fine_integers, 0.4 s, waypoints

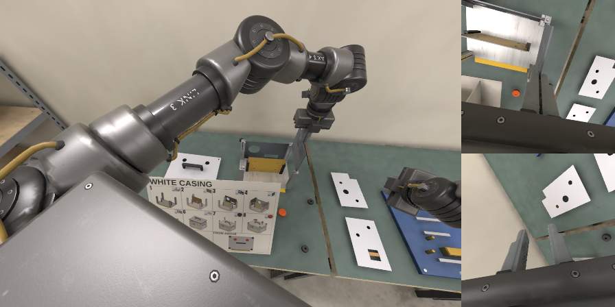R 583 -260 255, 67 0 -74, -74 0 -67, 29. L 641 22 264, 6 1 -100, 42 -91 1, 1. Base. Camera 117 37 733, 54 31 -78, 49 -87 0
58283,-26033,25495,-17927,17958,-6905,2947,64100,2238,26396,30652,6797,1011,105,0,0,0

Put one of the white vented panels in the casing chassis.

58257,-26011,25535,-17980,17867,-6866,2947,64592,2370,25543,30670,6648,399,0,-28,4,5
